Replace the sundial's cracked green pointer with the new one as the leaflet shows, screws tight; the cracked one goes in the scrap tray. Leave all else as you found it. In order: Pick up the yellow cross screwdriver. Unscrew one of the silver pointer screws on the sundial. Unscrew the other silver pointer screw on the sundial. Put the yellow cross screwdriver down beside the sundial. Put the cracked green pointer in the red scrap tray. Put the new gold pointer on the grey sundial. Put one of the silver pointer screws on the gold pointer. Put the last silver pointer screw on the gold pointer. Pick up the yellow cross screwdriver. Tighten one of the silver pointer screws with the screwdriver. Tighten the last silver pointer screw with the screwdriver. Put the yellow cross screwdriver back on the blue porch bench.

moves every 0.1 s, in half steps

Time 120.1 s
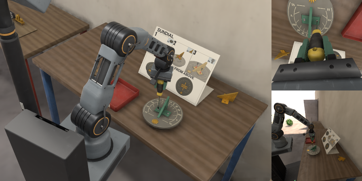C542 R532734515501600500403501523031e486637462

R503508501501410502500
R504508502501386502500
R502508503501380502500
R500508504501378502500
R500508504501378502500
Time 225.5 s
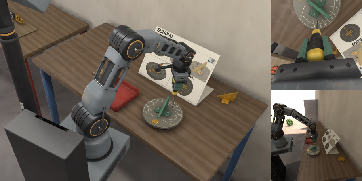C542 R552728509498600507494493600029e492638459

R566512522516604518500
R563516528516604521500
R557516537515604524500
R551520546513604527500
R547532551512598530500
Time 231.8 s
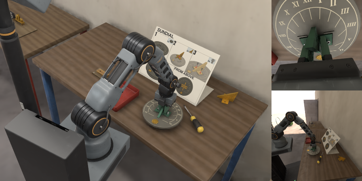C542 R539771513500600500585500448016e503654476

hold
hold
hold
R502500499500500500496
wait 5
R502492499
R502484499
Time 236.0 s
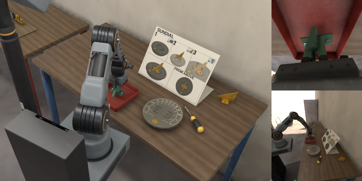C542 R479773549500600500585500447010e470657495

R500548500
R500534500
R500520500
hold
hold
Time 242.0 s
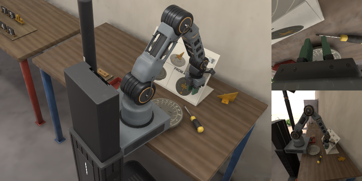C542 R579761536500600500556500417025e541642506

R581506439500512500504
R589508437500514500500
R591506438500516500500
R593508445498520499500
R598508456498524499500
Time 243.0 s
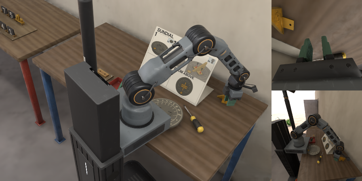C542 R623764521499600500512501401026e564660500

R551504578500548500500
R546504582500546500500
R541508581501544498500
R532506570501536498500
R524502553501528498500
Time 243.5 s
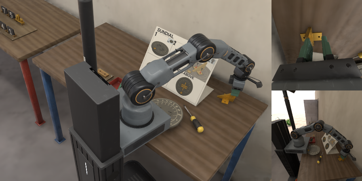C542 R636766543500600500468500405026e569676510

R514500529500516500500
hold
hold
hold
R493520503501500498500
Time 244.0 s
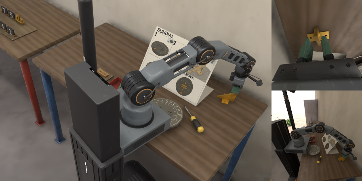C542 R638766546500600500461500408026e570679512

R487542505
R484554506
R488552507
R491548506
R494540505
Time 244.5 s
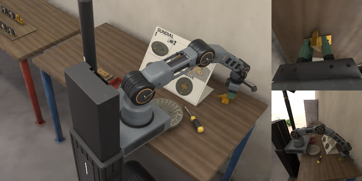C542 R635778548500600500461501408026e571684514

R496524502
R499508502500502500500
R500500500
R500500500500500500481
hold
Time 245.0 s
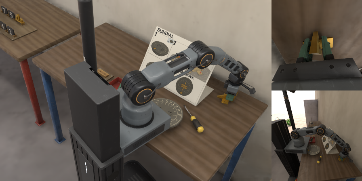C542 R635781548500600500460501408026e571686514

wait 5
R500500500500500500496
hold
hold
hold
hold
R506476499
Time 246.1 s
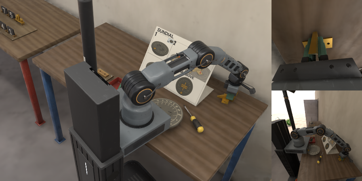C542 R635781548500600500460500408010e571686514

R510454492
R514434476501496498500
R510430454500490500500
R498440428500478500500
R479456410500466500500
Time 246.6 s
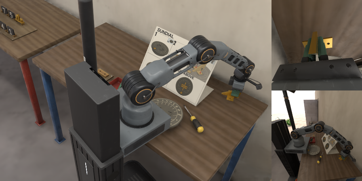C542 R637767539501600500468501405010e570675509

R457470407500450500500
R441474416499436502500
R427480426499424502500
R423484433499420502500
R431488445500428500500
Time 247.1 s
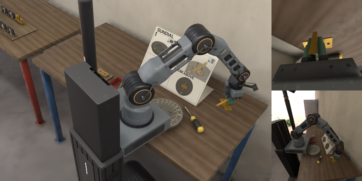C542 R621762518500600501525501403010e562655498

R448492462500446500500
R471496482499470502500
R489498495499488502500
hold
hold
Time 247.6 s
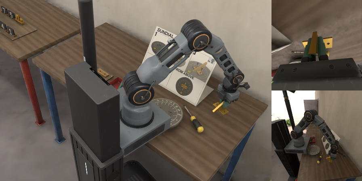C542 R614761513500600501549500413010e558651495

B499500501
B493500508
B482500521
R496494499 B469499536
B456498550
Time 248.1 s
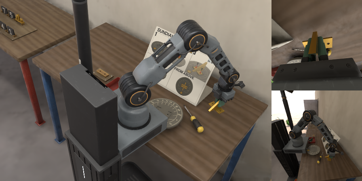C542 R607761515500600500554501416010e551651494

B446497560
B439496568
R497496500 B436496572
B435496573
B437496570
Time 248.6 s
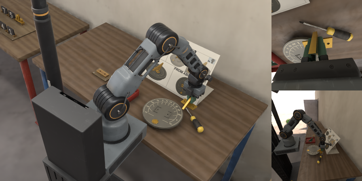C542 R570761519500600500573500431010e522650485

R502498499 B442496565
B450497556
B460498543
B472499529
R503498501 B486499515
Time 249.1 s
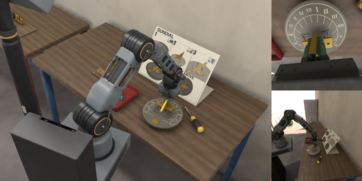C542 R544761516500600501584500446010e501650474

R504500500
hold
hold
hold
hold
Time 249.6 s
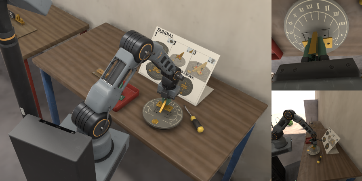C542 R542761515500600501585501447010e501651473

hold
hold
hold
hold
R496512500 B500500500
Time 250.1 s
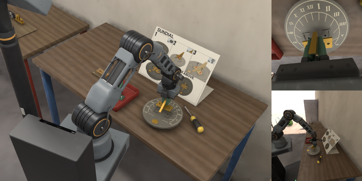C542 R542761516500600500585500447010e501651473

R492528497
R492534497
R496530500
R498516501
R500504500
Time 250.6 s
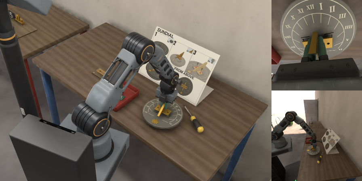C542 R541769516500600500585501447010e503654476

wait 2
R500498500
hold
R500500500
R500502500
R500504500
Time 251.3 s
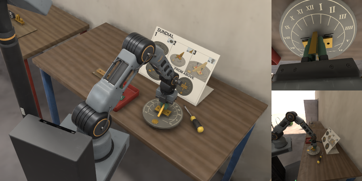C542 R541770515500600500585501447010e503655476

R500506500
R498506501
R498506501
hold
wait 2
R500502500500500500515
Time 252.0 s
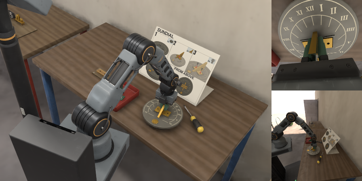C542 R541771516500600500585500447010e503656477

hold
hold
hold
hold
hold
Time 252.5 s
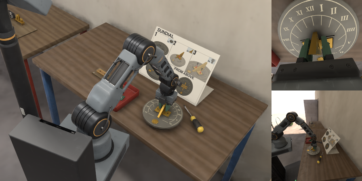C542 R541771516500600500585500447025e504656477

hold
hold
R500480500
R500462500
R499450498
R499444498
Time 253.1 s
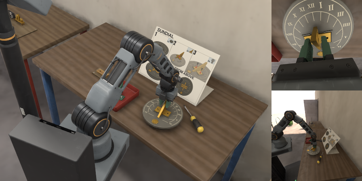C542 R541764515500600500585500447025e501652475

R496422500500502500500
R487402505500508500500
R465392511500520500500
R444396518500532500500
R417422527500548500500
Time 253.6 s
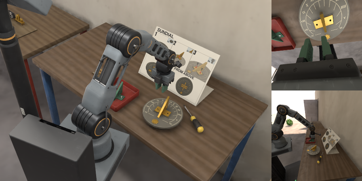C542 R534741517500600501577500436025e490640466

R395452536499562503500
R382478547499570503500
R381492552499572503500
R383500558501574502500
R386502563501574502500
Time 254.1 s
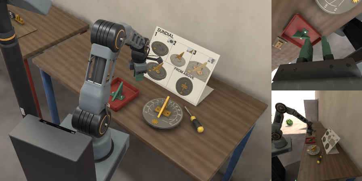C542 R502734531500600501521501402025e476636466

R387502569501574502500
R389506573501574502503
R396526574501570502500
R406552571501564502500
R428584557501550502496
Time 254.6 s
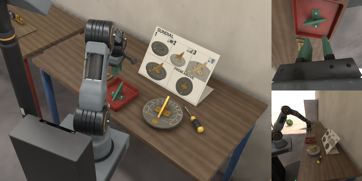C542 R476741548500600501461501408028e468641477

R450610542501536502500
R470624525501522502500
R482626514500512500506
R492602506500506500500
R497572504
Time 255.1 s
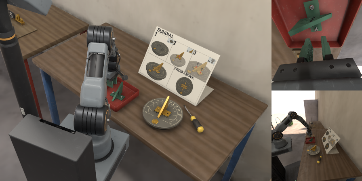C542 R470769553500600500448500415024e466657494

R499538503
hold
R500502500
hold
hold
hold
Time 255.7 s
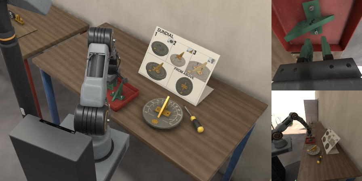C542 R470772553500600500448500415024e466659496

R502520499
R504538495
R505548497
R503540501
R500524500
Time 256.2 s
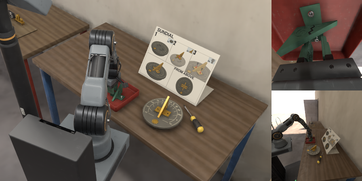C542 R471779553500600500448500415024e467665500

hold
hold
hold
R498504501
R498508501500500500482
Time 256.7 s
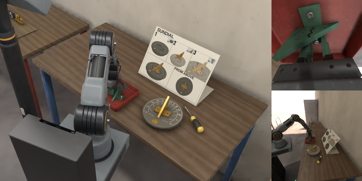C542 R470782553500600500448500415024e467665500

hold
R498502501
hold
hold
hold
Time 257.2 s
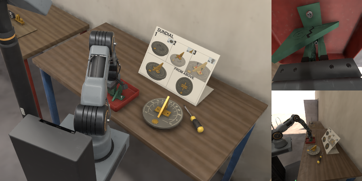C542 R470782553500600500448500415010e466666501

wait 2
R499488498500500500496
R501470497
R504442495
R513422491
R536412479
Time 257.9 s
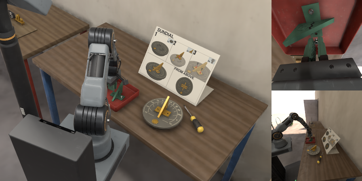C542 R471772552500600501448501415010e467659496

R560414464
R584432453
R597456443
R604482440
R606496439
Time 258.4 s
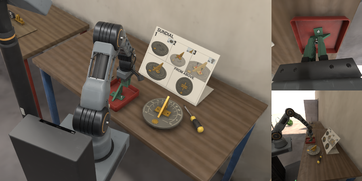C542 R492757540499600501448500415010e476647483

R603506438
R603510438
R605516437499502498500
R606520439
R599534442
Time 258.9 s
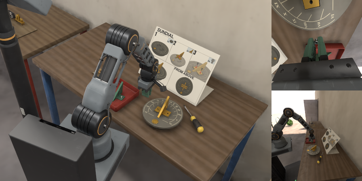C542 R519760524500600500447500415010e489646477

R584548450
R554556465
R525550483
R506532495
hold
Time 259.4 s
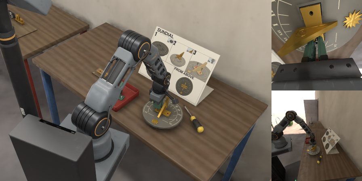C542 R532771517500600500447500415010e499653478

hold
hold
R496502502
R495504503
R494508501
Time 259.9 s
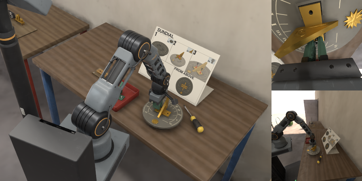C542 R531772517500600500447500415010e499653478

R497510499
R499510498
R500506500
hold
hold
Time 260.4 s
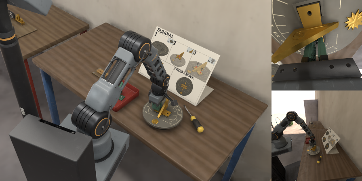C542 R531773517500600500447500415010e499654479

R498500501501500502515
R498500501501500502512
hold
hold
R500500500
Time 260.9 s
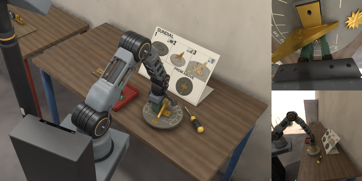C542 R530773517500600501447500415022e499654479

hold
hold
hold
R500482500
R498464501500496500500
R487454509499472498500
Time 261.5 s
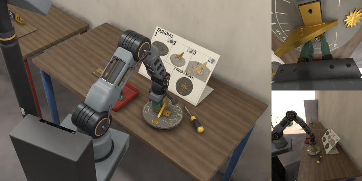C542 R531770517499600501448500415022e498652477

R471456517499444498500
R457470526500418500500
R449488528500402500500
R446504530500394500500
R447512532500392500500
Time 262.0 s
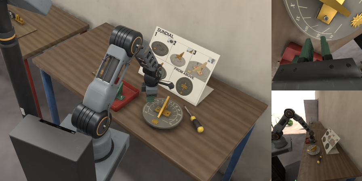C542 R520764523500600500518500402022e491648478

R448514534500392500500
R449512533500392500500
R448512531500392500500
R448512531500394500504
R448514531500394500500
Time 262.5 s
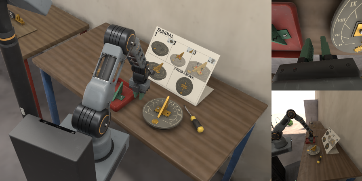C542 R506767531500600500591500459022e485650484

R448514531500392500500
R447514532500392500500
R447514532500394500505
R448514534500394500500
R449512533500396500497
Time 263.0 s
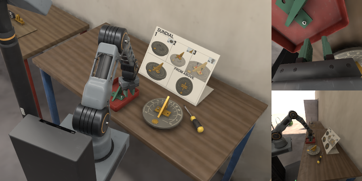C542 R492771540500600500585500552027e478654490

R457510526500414500500
R471506517501440502507
R486504507501468502500
hold
hold
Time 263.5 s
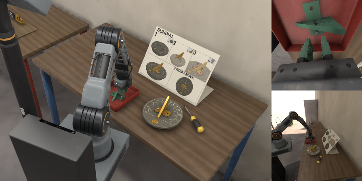C542 R486773544500600500552500585024e475656492

R500500500500500500500
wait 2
R500518500
R498536501
R498544501
R498538501
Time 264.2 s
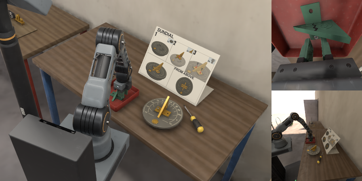C542 R485779544500600500552500585024e475660495

R500522500
R500508500
hold
hold
R498504501
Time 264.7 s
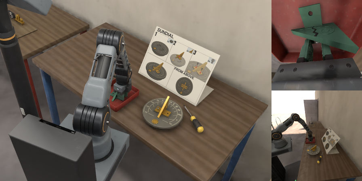C542 R485782544500600500552500585024e475662497

R498508501500500500483
hold
R500502500
hold
hold
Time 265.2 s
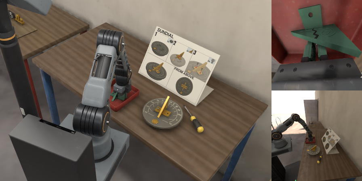C542 R485783544500600500552500585010e475663497

hold
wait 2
R501486502
R504470500
R520446490
R541432474
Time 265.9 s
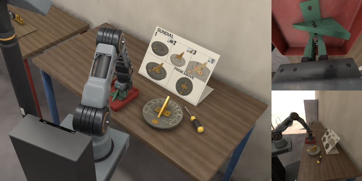C542 R488775543500600501552500586010e475658494

R565428460
R582434449
R592444443
R598452441499502498500
R600456437
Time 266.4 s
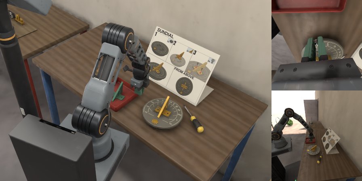C542 R510759529500600501553499585010e484647480

R599458435
R599464435
R600474437
R603498438
R599522442
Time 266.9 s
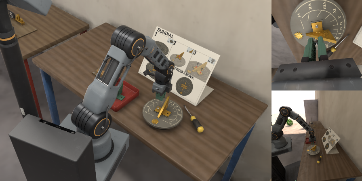C542 R536754513500600501553500585010e493644469

R578558455
R554582470
R528584485
R511564495
R502534499
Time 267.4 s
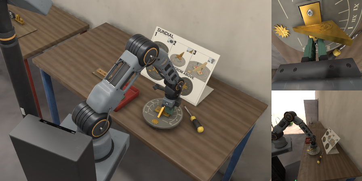C542 R546771507500600500553500585010e506654472

hold
R498502501
hold
hold
hold
R502502499
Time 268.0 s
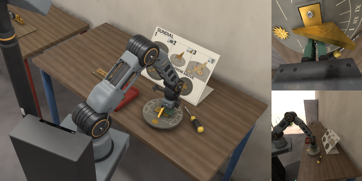C542 R546771508500600500553500585010e506655473

R502506499
R502508499
R502510499
R502508499
R500506500
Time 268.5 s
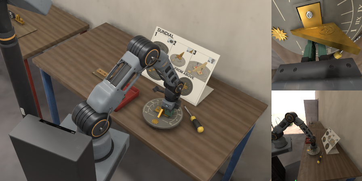C542 R546773507500600500553500585010e507656473

R500504500
hold
hold
R500500500500500500514
R502500499500500500512
hold
